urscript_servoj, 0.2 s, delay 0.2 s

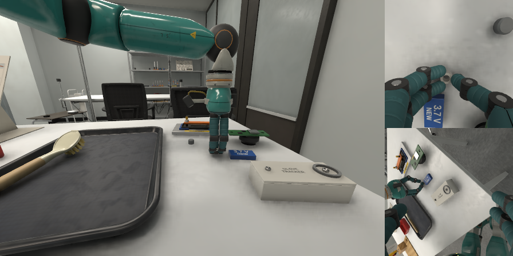R joints 155 116 -119 124 -53 59 -40, 436 -257 960, 23 60 -77, -27 -72 -64, 109, tips 0 -64 145, 12 63 146, -12 62 147. L joints 108 55 -79 101 -92 82 90, 511 107 769, 0 0 -100, 94 33 0, 6, tips 0 11 145, 12 -12 146, -12 -11 147. Torso joints 355. Base. Head 22 17. Camera 178 36 922, 88 36 -29, 38 -92 0
servoj([2.7101, 2.0280, -2.0706, 2.1594, -0.9221, 1.0265, -0.7039]) # right
rq_move(34) # right
set_thumb([0.000, -0.064, 0.145]) # right
set_index([0.012, 0.063, 0.146]) # right
set_middle([-0.012, 0.062, 0.147]) # right
servoj([1.8830, 0.9561, -1.3797, 1.7623, -1.6010, 1.4287, 1.5685]) # left
rq_move(243) # left
set_thumb([0.000, 0.011, 0.145]) # left
set_index([0.012, -0.012, 0.146]) # left
set_middle([-0.012, -0.011, 0.147]) # left
set_torso([0.355])
set_base([0.000, 0.000, 0.0000])
set_head([0.3905, 0.2987])

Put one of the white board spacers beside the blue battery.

rq_move(33) # right
set_index([0.012, 0.063, 0.147]) # right
servoj([1.8787, 0.9541, -1.3811, 1.7610, -1.6054, 1.4254, 1.5685]) # left
rq_move(255) # left
set_thumb([0.000, 0.008, 0.144]) # left
set_index([0.012, -0.009, 0.146]) # left
set_middle([-0.012, -0.008, 0.145]) # left
set_base([0.000, 0.000, 0.0001])
set_head([0.3934, 0.2974])
